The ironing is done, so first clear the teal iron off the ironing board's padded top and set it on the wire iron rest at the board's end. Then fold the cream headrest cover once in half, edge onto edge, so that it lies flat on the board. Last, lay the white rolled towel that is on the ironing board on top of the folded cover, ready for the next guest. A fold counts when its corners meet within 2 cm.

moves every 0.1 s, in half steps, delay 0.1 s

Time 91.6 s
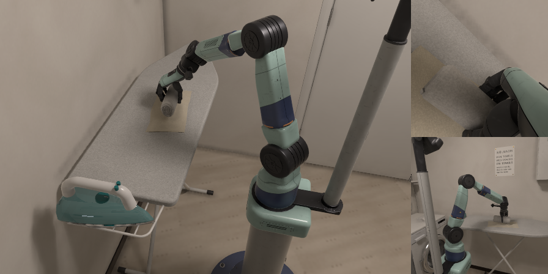C541 R470708549500600500400500504045t515509624i521569626m504568625r487569622l473565610e545608486

Rt499507500i500496499m500498499
Rt499506500i500498499
R500502500t499505500m500499500
Ri500498500m500498499l500499500
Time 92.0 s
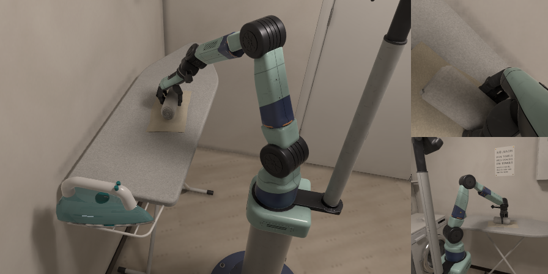C541 R470711549500600500400500504045t515508624i521568625m504568625r487569622l473565610e544608487

Rt500508500i500496500m500495499
Rt500510500i500494499m500494498
Rt500507500i500496499m500496499
Rt500502500i500499500m500499500
R500498500t500499500i500502500m500502500r500501500l500501500
R500496500t500497500i500504500m500504500r500504500l500504500
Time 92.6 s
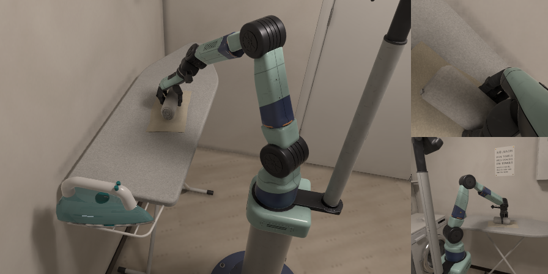C541 R470711549500600500400500504045t515508624i521568626m504567626r487569622l472565610e544608487

R500494500t499495500i500506500m500506500r500506500
R500492500t499485499i500525499m500523499r500522500l500523499
R500490500t500478496i500534498m500532499r500526501l497533495
R500478500t500483497i500526498m500529499r500525500l500531492
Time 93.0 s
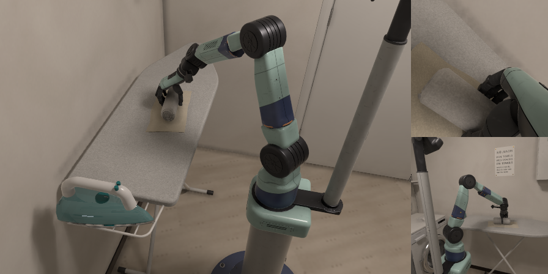C541 R470711549500600500400500504062t515501624i521579626m504577626r487578622l472573610e545608487

R500462500t500494499i500510499r500514499
R504434500t500501501i500503499r500509499l501506496
R511408498t500503501r500505499l500503498
R527390494
